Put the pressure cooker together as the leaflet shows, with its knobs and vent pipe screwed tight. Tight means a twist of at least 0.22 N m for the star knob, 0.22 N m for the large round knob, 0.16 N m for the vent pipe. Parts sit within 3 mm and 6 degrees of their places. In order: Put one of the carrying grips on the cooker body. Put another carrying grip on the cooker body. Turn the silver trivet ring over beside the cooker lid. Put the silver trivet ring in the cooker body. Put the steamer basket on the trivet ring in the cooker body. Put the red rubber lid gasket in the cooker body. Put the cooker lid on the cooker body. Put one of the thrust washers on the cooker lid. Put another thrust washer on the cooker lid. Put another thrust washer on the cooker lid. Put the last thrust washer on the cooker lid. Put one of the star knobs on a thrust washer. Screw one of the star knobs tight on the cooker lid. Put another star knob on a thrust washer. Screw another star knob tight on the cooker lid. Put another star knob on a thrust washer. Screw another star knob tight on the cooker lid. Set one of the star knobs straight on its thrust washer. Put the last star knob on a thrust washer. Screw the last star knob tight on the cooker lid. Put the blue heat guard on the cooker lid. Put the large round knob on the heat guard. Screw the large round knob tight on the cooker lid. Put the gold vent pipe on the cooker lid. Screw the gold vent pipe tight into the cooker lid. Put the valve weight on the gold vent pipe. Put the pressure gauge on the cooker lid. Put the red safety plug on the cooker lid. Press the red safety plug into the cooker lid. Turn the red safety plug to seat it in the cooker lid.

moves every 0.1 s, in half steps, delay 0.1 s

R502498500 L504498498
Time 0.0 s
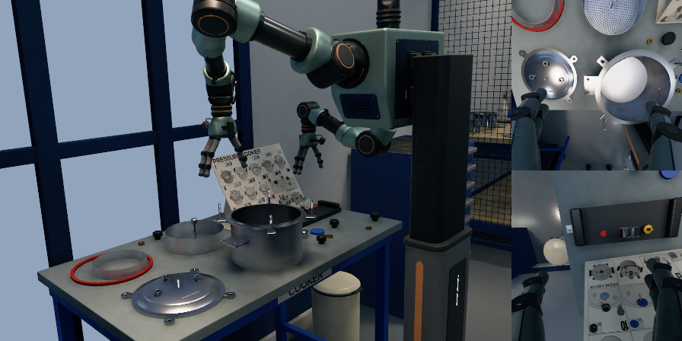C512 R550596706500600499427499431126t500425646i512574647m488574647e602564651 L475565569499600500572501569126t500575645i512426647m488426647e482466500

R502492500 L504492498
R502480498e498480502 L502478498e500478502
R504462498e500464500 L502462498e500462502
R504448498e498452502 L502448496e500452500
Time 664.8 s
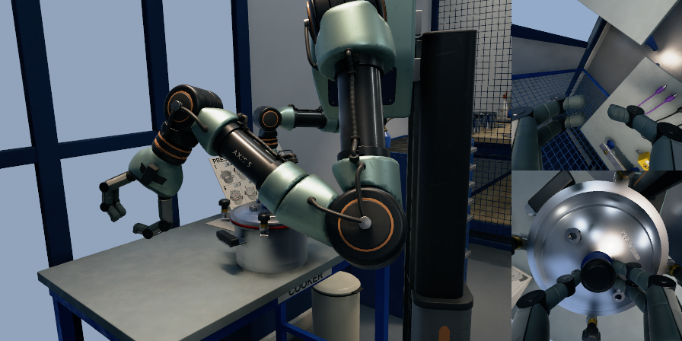C512 R506591580502600499499499400036t500474645i512527646m488527646e584534597 L444562433443581512579559484025t500522630i512480631m488480630e536552388

R504498498500514500500
R504498498500518500500t500522492i500483495
R504498498500516500500
hold
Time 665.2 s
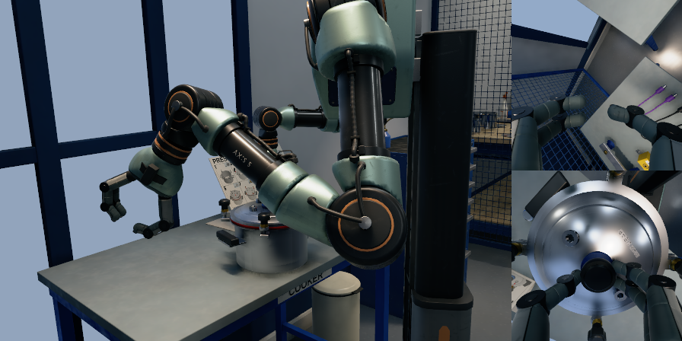C512 R506591580502600499490499401036t500474645i512527646m488527646e584534597 L444562433443581512579559484025t500522630i512480631m488480630e536552388

hold
R502498498502514500500
R504498498502526500500
R504498498500532500500
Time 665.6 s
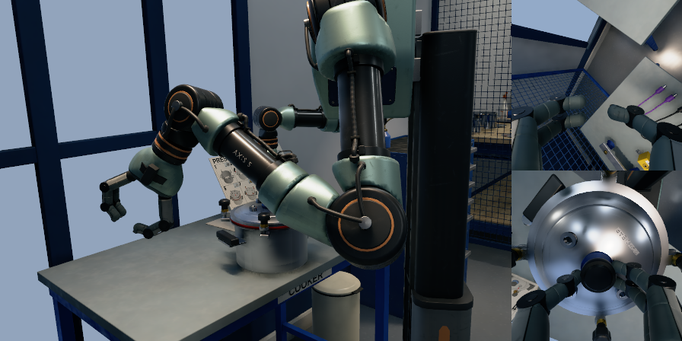C512 R506591580501600499482500402036t500474645i512527646m488527646e584534597 L444562433443581512579559484025t500522630i512480631m488480630e536552388

R504498498500534500500
R504498498500534500500
R504498498500530500500
R504498498500520500500
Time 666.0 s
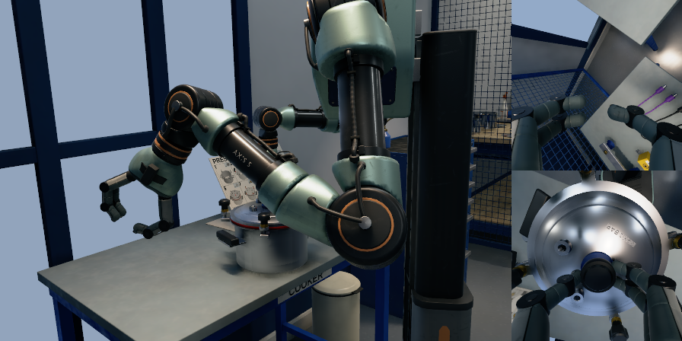C512 R507591580501600499460500408036t500474645i512527646m488527646e584534597 L444562433443581512579559484025t500522630i512480631m488480630e536552388

hold
hold
R504498498500514500500
R504498498500526500500
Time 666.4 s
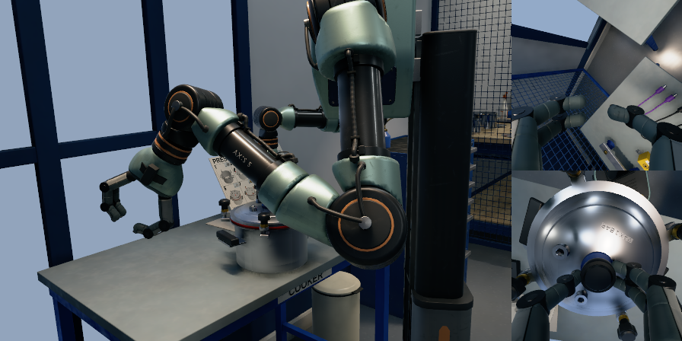C512 R507591580501600499452500412036t500474645i512527646m488527646e584534597 L444562433443581512579559484025t500522630i512480631m488480630e536552388

R504498498500532500500
R504498498500534500500
R504498498500534500500
R502498498500532500500
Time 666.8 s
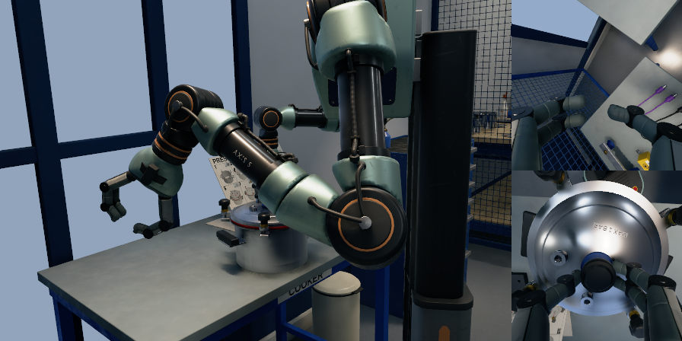C512 R507591580501600498435499424036t500474645i512527646m488527646e585533598 L444562433443581512579559484025t500522630i512480631m488480630e536552388

R502498498500520500500
R502498498500508500500
hold
hold
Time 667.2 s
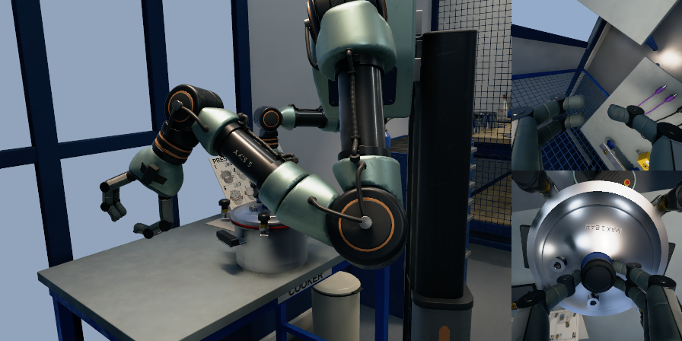C512 R507591580501600498425499434036t500474645i512527646m488527646e585533598 L444562433443581512579559484025t500522630i512480631m488480630e536552388

R502498498502510500500
R502498498502518500500
R502498498500522500500
R502498498500520500500t500519494
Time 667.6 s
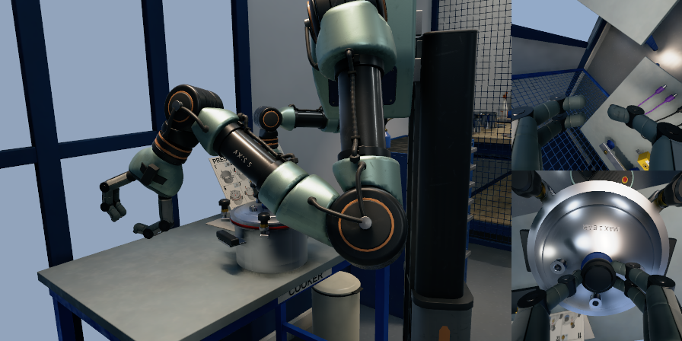C512 R508591580501600499420500440033t500475645i512526646m488526646e585534597 L444562433443581512579559484025t500522630i512480631m488480630e536552388

R502498498500514500500t500518494i500485496m500485496
Ri500485496
Ri500486496
hold
R502498498500504500500
R502498498500510500500
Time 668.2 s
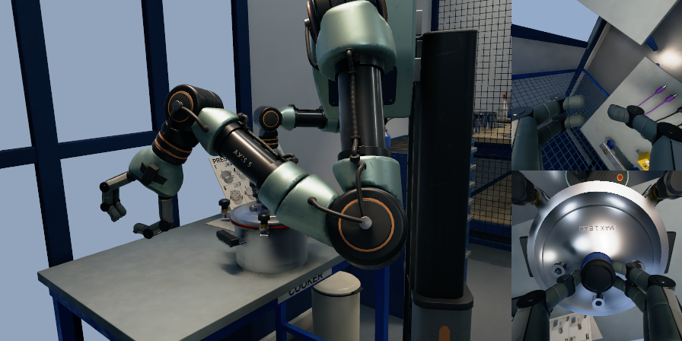C512 R508591580501600499416500446036t500473645i512527646m488526647e584534597 L444562433443581512579559484025t500522630i512480631m488480630e536552388

R502498498500518500500
R504498498500522500500
R502498498500522500500
hold
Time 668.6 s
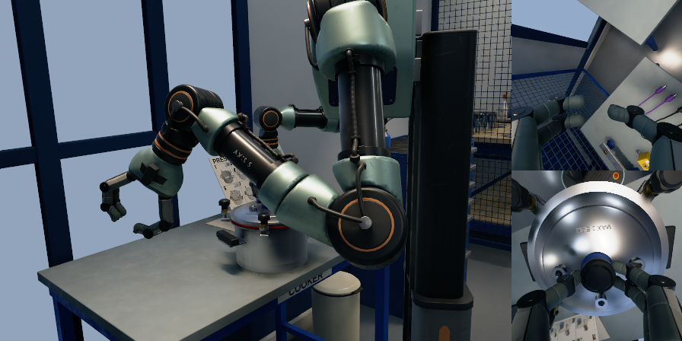C512 R508591580500600498411500454036t500473645i512527646m488527647e584534597 L444562433443581512579559484025t500522630i512480631m488480630e536552388

R502498498500508500500
hold
hold
R502498500500512500500
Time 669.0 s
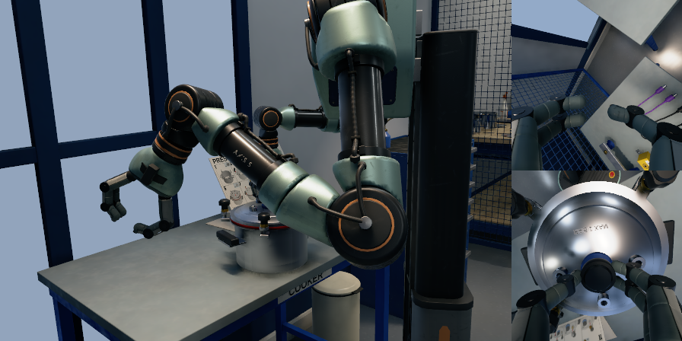C512 R508591580501600498409500459036t500473645i512527646m488527647e584534597 L444562433443581512579559484025t500522630i512480631m488480630e536552388

R502498500500520500500
R504498498502522500500
R504498500502522500500
R502498500500516500500
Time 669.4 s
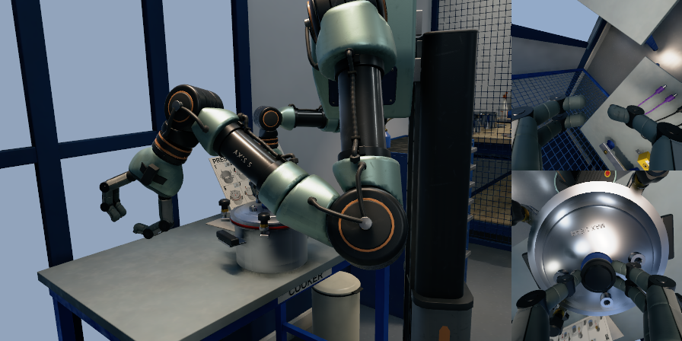C512 R508591580500600499405500467036t500474645i512527646m488527647e584534597 L444562433443581512579559484025t500522630i512480631m488480630e536552388

R502498500
hold
hold
R502498500500512500500
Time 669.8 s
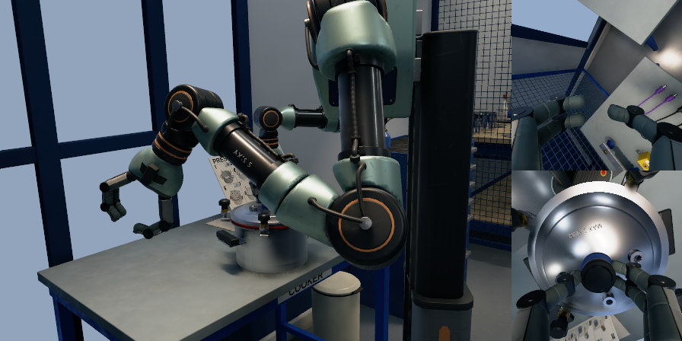C512 R508591579500600498404500473036t500474645i512527646m488527647e584534597 L444562433443581512579559484025t500522630i512480631m488480630e536552388

R502498500500520500500
R502498500500524500500
R502498500500524500500t500518494i500485496m500484495
Rt500517494i500486496m500484495
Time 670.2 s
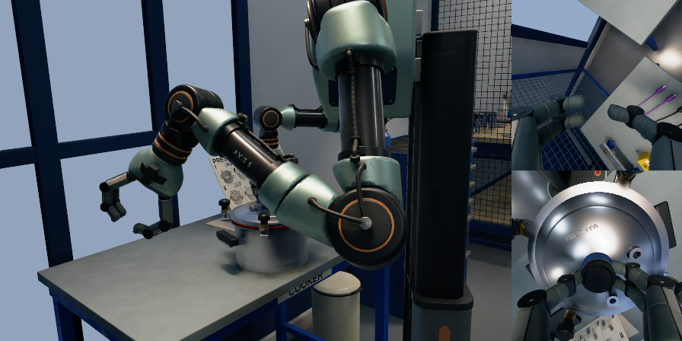C512 R508591579500600498401500484034t500475645i512525646m488526647e584534597 L444562433443581512579559484025t500522630i512480631m488480630e536552388

hold
Rt500517494i500487496m500484495
R502498500t500518494
Rt500514496i500489498m500488497
Rt500505499i500496499m500496499
Rt500499500i500499500m500501500
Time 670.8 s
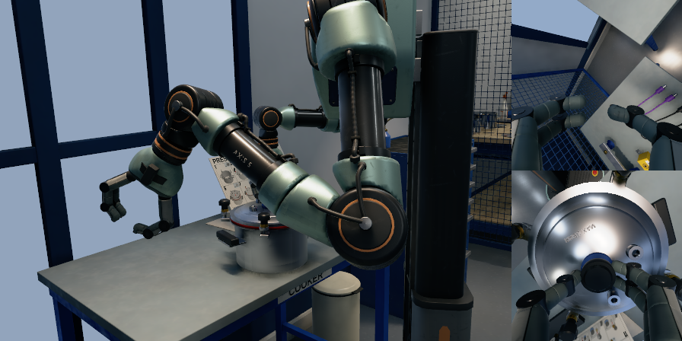C512 R508591579500600498401500487037t500473646i512527647m488527647e584534597 L444562433443581512579559484025t500522630i512480631m488480630e536552388

Rt500498500i500501500m500502500
R502498498500504500500t500498500i500502500m500503500
Rt500497500i500503500m500504500
Rt500494500i500505500m500504500
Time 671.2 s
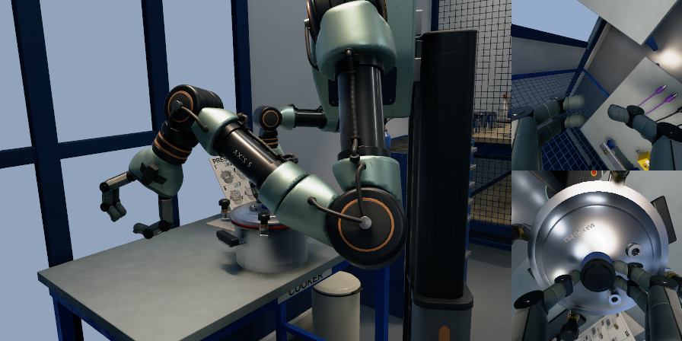C512 R508591580500600498401500489043t500470646i512530647m488530647e584534597 L444562433443581512579559484025t500522630i512480631m488480630e536552388

Rt500496500i500504500
Ri500502500
hold
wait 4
R502486500
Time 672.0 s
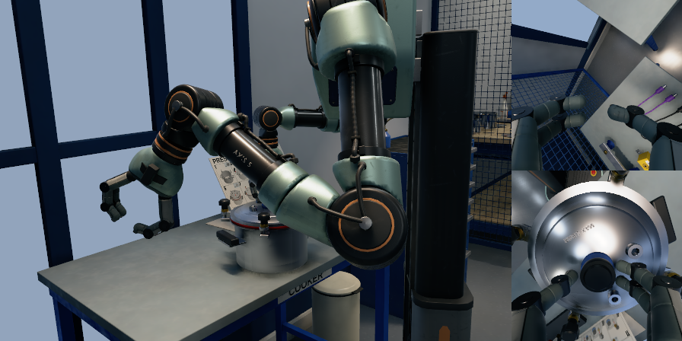C512 R508591579500600498401500489050t500466646i512533647m488533647e584534597 L444562433443581512579559484025t500522630i512480631m488480630e536552388

R500474504
R487462515
R471462530500502500500
R449484552500508500500
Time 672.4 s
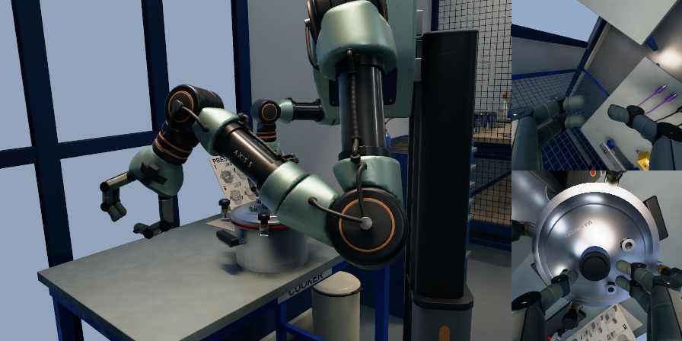C512 R506585582500600498401500489050t500466646i512533647m488533647e582529602 L444562433443581512579559484025t500522630i512480631m488480630e536552388

R432512568500516500500
R421528575500524502500
R421532575502530502500
R423532573502532500500
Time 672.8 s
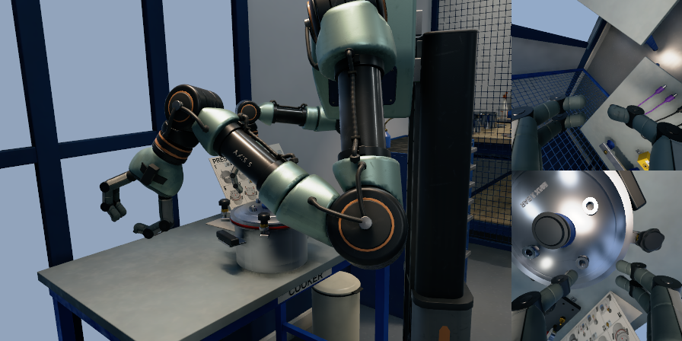C512 R491588596500600498400500502050t500466646i512533647m488533647e571535600 L444562433443581512579559484025t500522630i512480631m488480630e536552388

R425530572502530500500
R434526564502522500500
R443524553502516500500
R458516538
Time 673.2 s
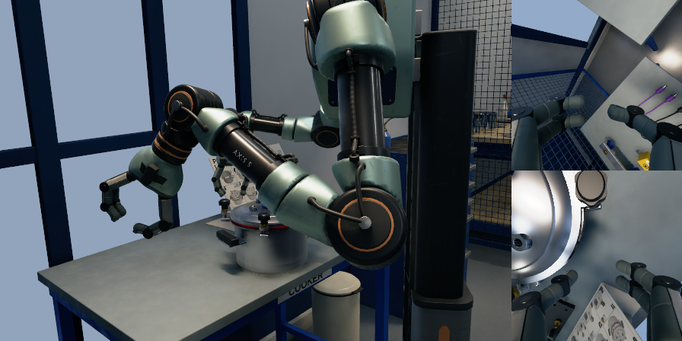C512 R476594610500600498402501521050t500466646i512533647m488533647e554543594 L444562433443581512579559484025t500522630i512480631m488480630e536552388

R474510524502504502500
R489504511
hold
hold
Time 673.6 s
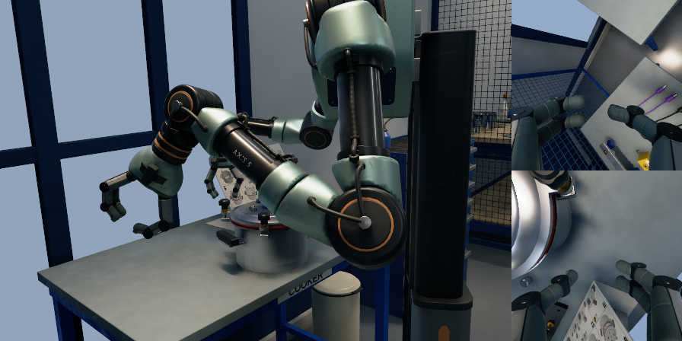C512 R471596615500600498403500524050t500466646i512533647m488533647e546543592 L444562433443581512579559484025t500522630i512480631m488480630e536552387

R502498498502500500500
hold
hold
hold
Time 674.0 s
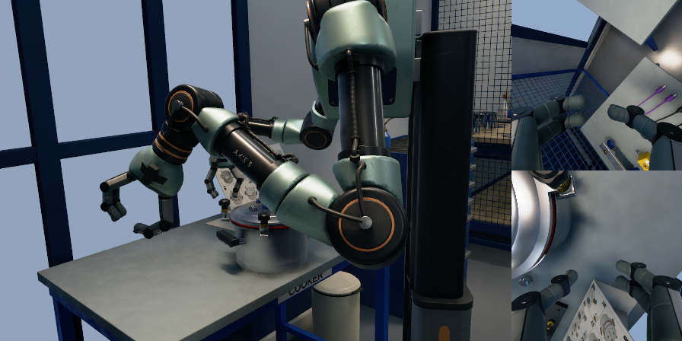C512 R471596615500600499403500524050t500466646i512533647m488533647e546543591 L444562433443581512579559484025t500522630i512480631m488480630e536552387

hold
B499497497
B497486488
R504498502 B494472477
B491458465
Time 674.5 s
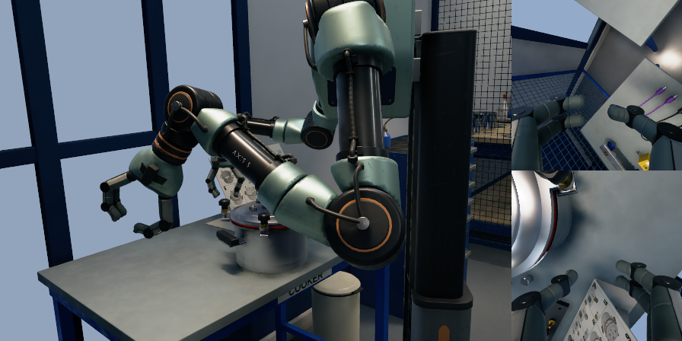C512 R473596617500600499403500525050t500466646i512533647m488533647e548543594 L444562435443581513579558483025t500522630i512480631m488480630e536552390

B488447456
B486441451
B485440450
B486446454
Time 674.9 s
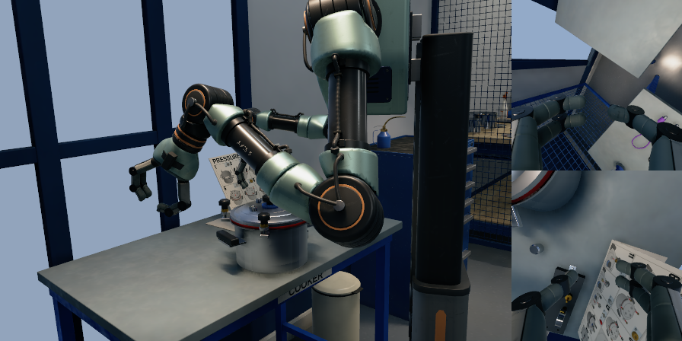C512 R499596647500600499407500537050t500466646i512533647m488533647e571543614 L449562470445581520577559474025t500522630i512480631m488480630e534552414

B489454460
B492465469
B495479481
hold
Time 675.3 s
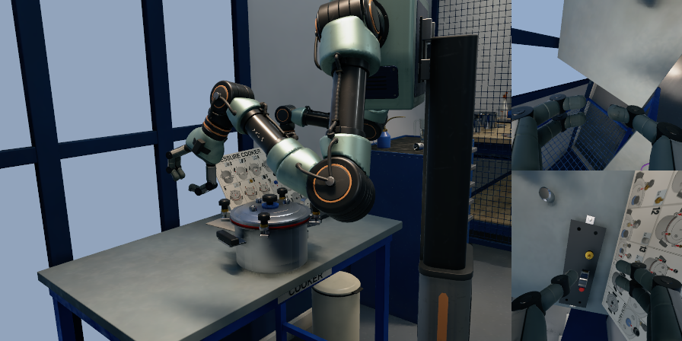C512 R529596673499600499412500547050t500466646i512533647m488533647e596543631 L459562503447581525573559465025t500522630i512480631m488480630e535551435

hold
hold
hold
hold
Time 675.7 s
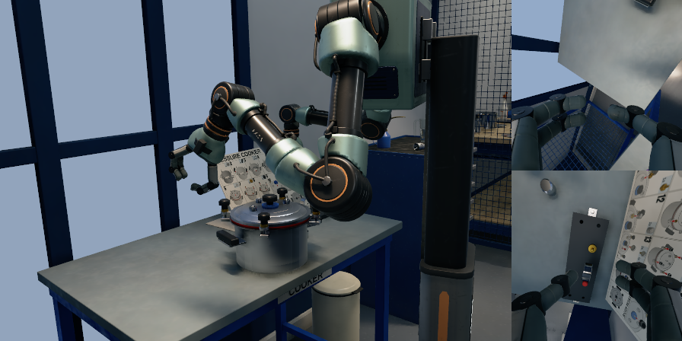C512 R531596674499600499413500549050t500466646i512533647m488533647e598543632 L458562505448581526573558464025t500522630i512480631m488480630e535551437

hold
R506500503
hold
hold
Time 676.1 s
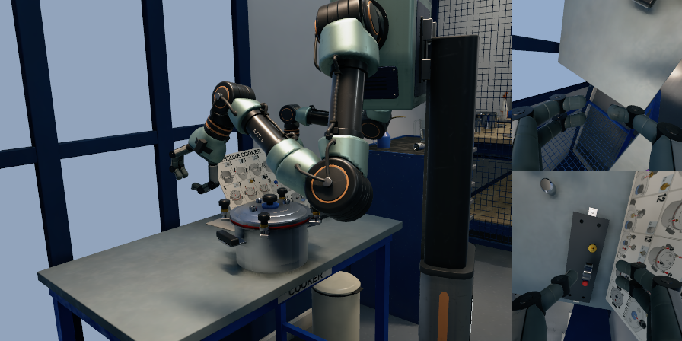C512 R532596674499600499413500549050t500466646i512533647m488533647e598543632 L459562506448581526572559464025t500522630i512480631m488480630e535552438

hold
R500516496t500503500i500497500m500497500
R500540498t500505500i500495500m500495500
R500566498t500505500i500495500m500495500
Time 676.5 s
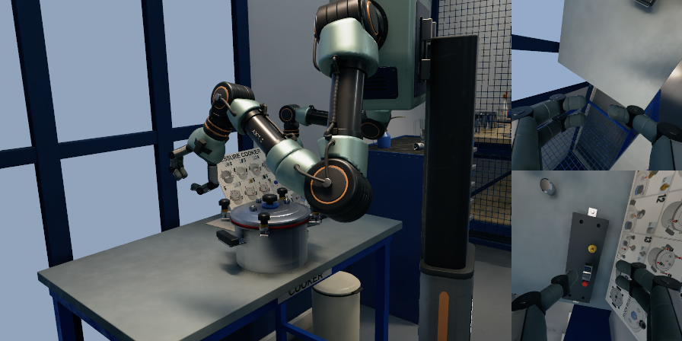C512 R531597674499600499413500549049t500466646i512533647m488533647e598544632 L458562505448581526573559464025t500522630i512480631m488480630e535552438

R500582500t500506500i500495500m500495500
R500584496t500502500i500499500m500499500
R499570494t500507498i500494499m500495499
R499550494502500502500t500502500i500497500m500497500
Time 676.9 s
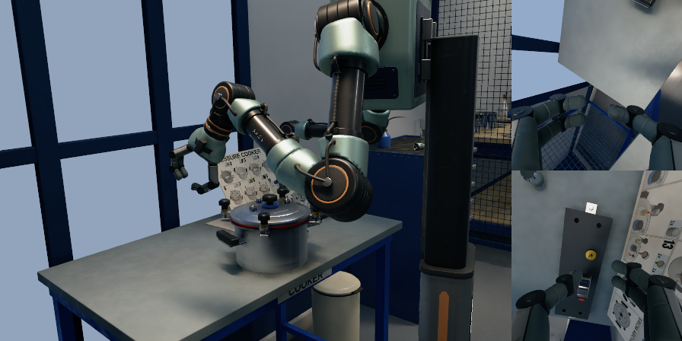C512 R531614674499600498413500549038t500472646i512528647m488527647e594547627 L459562506448581526573559464025t500522630i512480631m488480630e535552438

R499532494t500506499i500496499m500496499
R500516496t500499500i500499500m500499500
Rt500498500
hold
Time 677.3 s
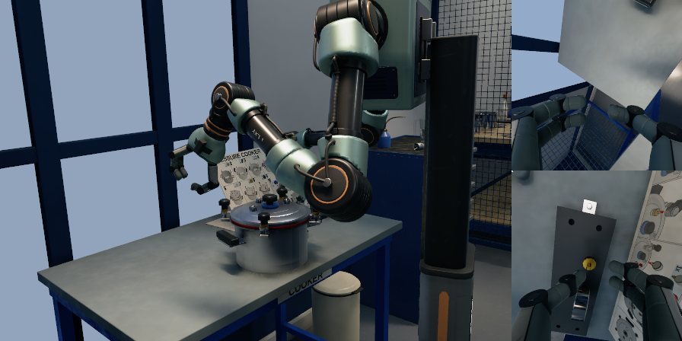C512 R531622673499600499413499549030t500477645i512524646m488524646e592548625 L459562506448581526573559464025t500522630i512480631m488480630e535552438

Ri500501500
hold
hold
R502498500
hold
hold
R502496500
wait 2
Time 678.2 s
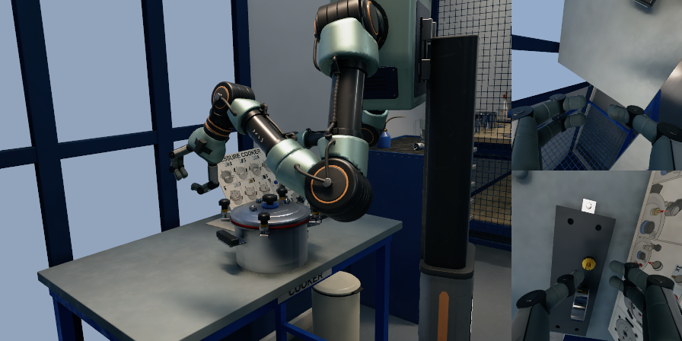C512 R531622673499600499413499549033t500474645i512525646m488524646e592548625 L459562506448581526573559464025t500522630i512480631m488480630e535552438

R513508493
R523520488
R521538490
R512546495
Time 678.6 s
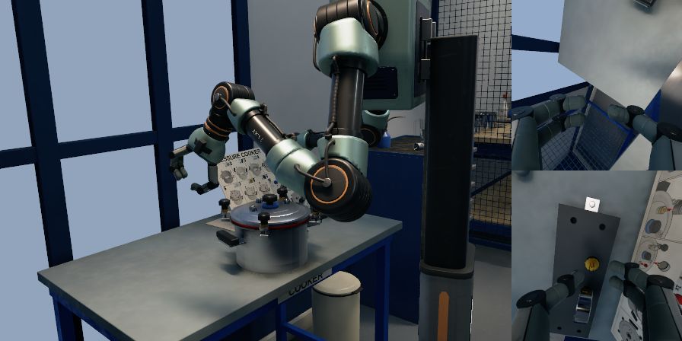C512 R533624672499600499413499549033t500474645i512525646m488524646e594549624 L458562506448581526573559464025t500522630i512480631m488480630e535552438

R506542497
R502528498
R502512498
hold
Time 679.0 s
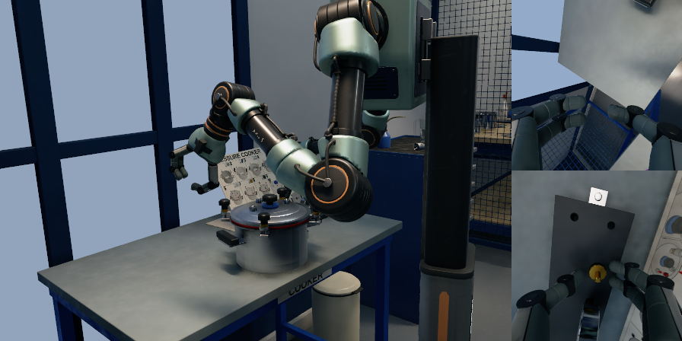C512 R534632672499600499413499549033t500474645i512525646m488524646e592550623 L459562506448581526573559464025t500522630i512480631m488480630e535552438

hold
hold
Rt500507500i500492500m500492500
Rt500511500i500489500m500489500
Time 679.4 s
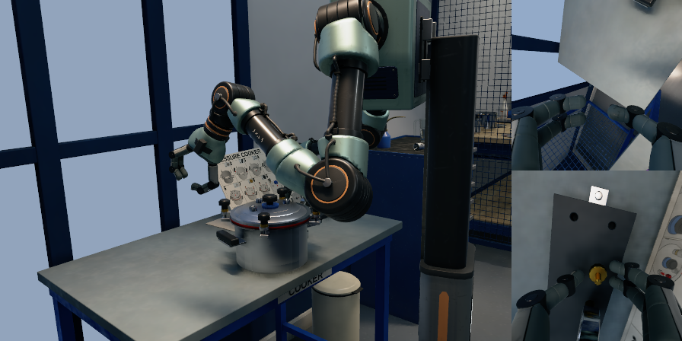C512 R535633672499600499413499549033t500474645i512525646m488524646e592550622 L459562506448581526573559464025t500522630i512480631m488480630e535552438

Rt500511500i500489500m500489500
Rt500502500i500498500m500498500
Rt500508496i500494497m500494497
Rt500517491i500488494m500488494
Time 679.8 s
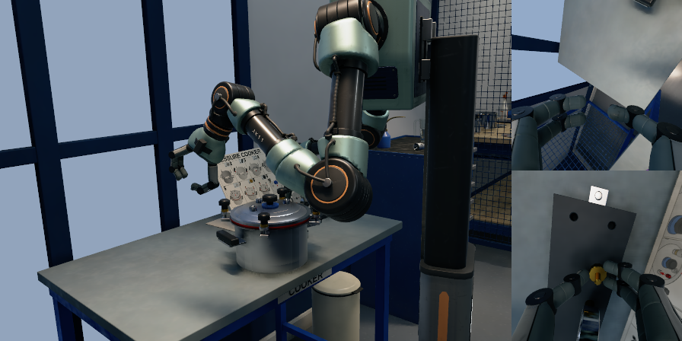C512 R535633672499600499413499549018t500482646i512517647m488516647e592550622 L459562506448581526573559464025t500522630i512480631m488480630e535552438

Rt500521489i500484493m500484493
Rt500519491m500485494
R500498498t500520491i500483493m500484493
hold
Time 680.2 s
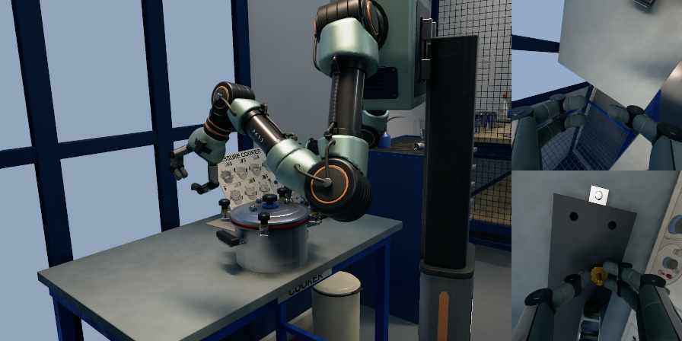C512 R535633672499600499413499549014t500484644i512516646m488515646e592550622 L459562506448581526573559464025t500522630i512480631m488480630e535552438

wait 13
R500496498
hold
hold
hold
hold
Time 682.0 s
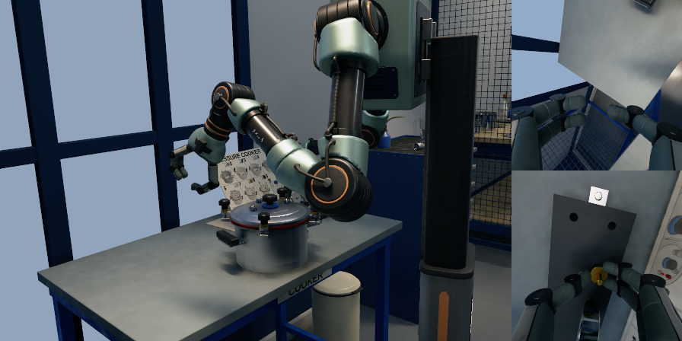C512 R534633672499600499413499549014t500484644i512516646m488515646e591550622 L459562506448581526573559464025t500522630i512480631m488480630e535552438

hold
R500496498
hold
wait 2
R500484496
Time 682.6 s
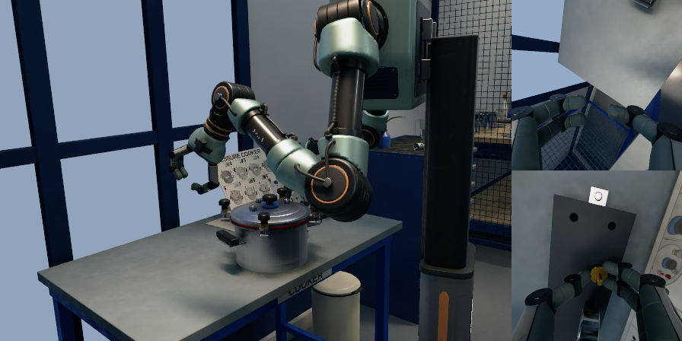C512 R534633672499600499413499549014t500484644i512516646m488515646e591550622 L459562506448581526573559464025t500522630i512480631m488480630e535552438

R498468496
R491450489
R482440482
R459430470500496498500
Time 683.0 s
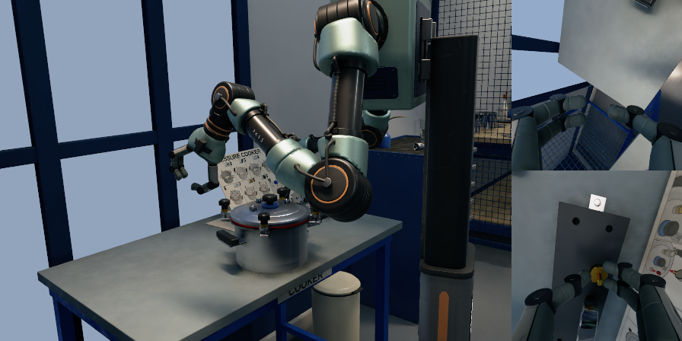C512 R533627671498600499413499549014t500484644i512516646m488515646e594550623 L459562506448581526573559464025t500522630i512480631m488480630e535552438

R438426456500492498500
R426428449500490500500
R422430447500488500500
R420430447500486500500
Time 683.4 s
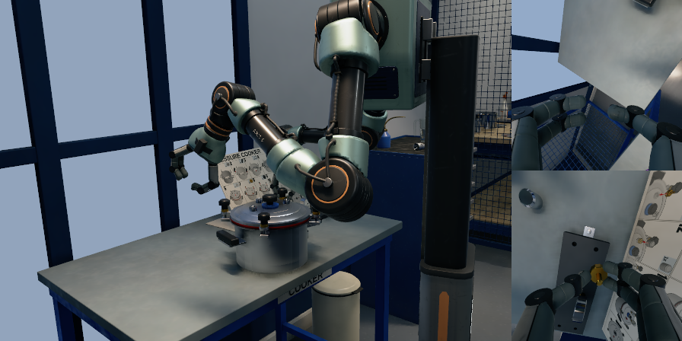C512 R522613663499600499410499544014t500484644i512516646m488515646e588551620 L459562506448581526573559464025t500522630i512480631m488480630e535552438

R420432447500484500500
R421432445500484500500
R425434443500484500500
R423434443500484500500
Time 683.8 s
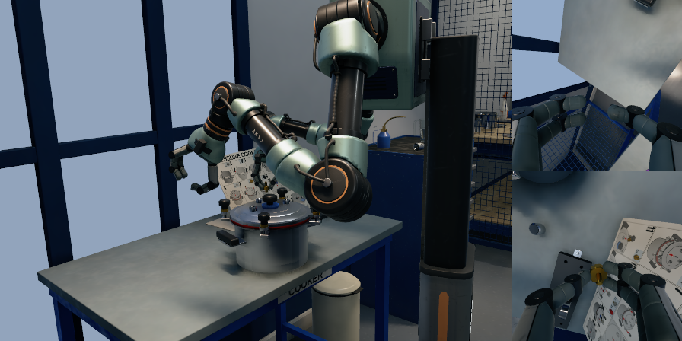C512 R505599652499600499406499534014t500484644i512516646m488515646e573551613 L458562506448581526573559464025t500522630i512480631m488480630e535552438

R423434443500484500500
R423432445498486500500
R428434447498488500500
R438440454500492500500
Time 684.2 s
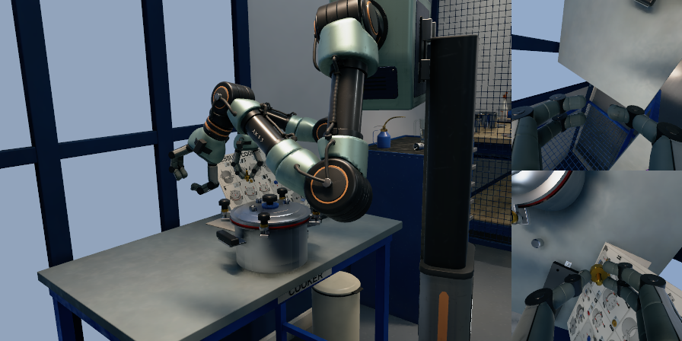C512 R488585640499600499403500524014t500484644i512516646m488515646e556546605 L458562505448581526573559464025t500522630i512480631m488480630e535552438

R445450461500494500500
R462466473
R476476482
R491488491500500502500
